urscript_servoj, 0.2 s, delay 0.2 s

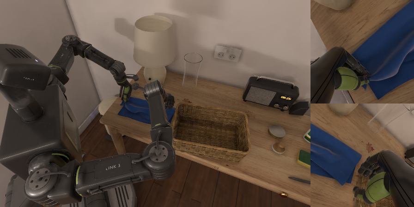R joints 95 15 -90 91 -105 67 -142, 498 62 155, -6 -10 -99, 74 66 -11, 31, tips 15 24 124, 21 70 126, 4 70 125, -13 70 121, -27 72 109. L joints 104 70 -115 124 79 -79 100, 361 283 66, -34 -34 -88, -62 -62 48, 0, tips 15 -39 126, 21 -51 126, 3 -49 125, -12 -47 121, -28 -49 109. Torso joints 330. Camera 263 -506 863, 23 64 -73, 93 -36 -3
servoj([1.6623, 0.2532, -1.5782, 1.5838, -1.8298, 1.1718, -2.4829]) # right
rq_move(173) # right
set_thumb([0.015, 0.024, 0.124]) # right
set_index([0.021, 0.070, 0.126]) # right
set_middle([0.004, 0.070, 0.125]) # right
set_ring([-0.013, 0.070, 0.121]) # right
set_little([-0.027, 0.072, 0.109]) # right
servoj([1.8170, 1.2285, -2.0009, 2.1708, 1.3776, -1.3782, 1.7465]) # left
rq_move(255) # left
set_thumb([0.015, -0.039, 0.126]) # left
set_index([0.021, -0.051, 0.126]) # left
set_middle([0.003, -0.049, 0.125]) # left
set_ring([-0.012, -0.047, 0.121]) # left
set_little([-0.028, -0.049, 0.109]) # left
set_torso([0.330])

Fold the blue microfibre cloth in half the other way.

servoj([1.5868, 0.2868, -1.6221, 1.6480, -1.9980, 0.9996, -2.5515]) # right
rq_move(213) # right
set_thumb([0.016, 0.038, 0.121]) # right
set_index([0.021, 0.061, 0.123]) # right
set_middle([0.004, 0.065, 0.124]) # right
set_ring([-0.013, 0.068, 0.121]) # right
set_little([-0.027, 0.070, 0.109]) # right
set_thumb([0.021, -0.084, 0.100]) # left
set_index([0.018, -0.026, 0.113]) # left
set_middle([0.005, -0.038, 0.119]) # left
set_ring([-0.012, -0.047, 0.122]) # left
